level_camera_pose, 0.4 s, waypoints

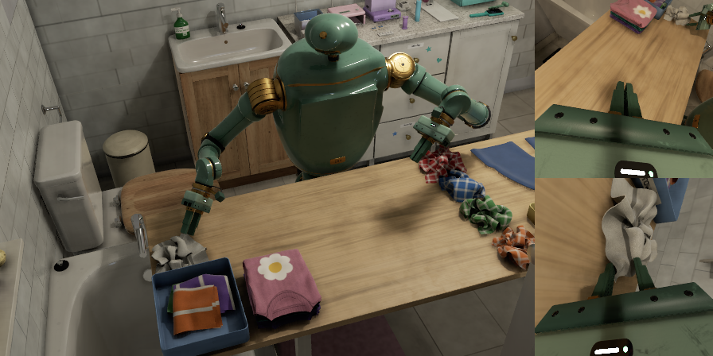R -340 1200 1284, -36 66 -66, -31 -75 -58, 34. L 380 1016 1359, -61 65 -46, -60 0 80, 3. Base. Camera 1243, -4 62 79, 100 7 0
R415800571464566434469425442034 L595754590439565454440500580003 B500500500

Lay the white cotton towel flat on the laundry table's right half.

R410796572488588454479452415034 L595754590439565454440500580006
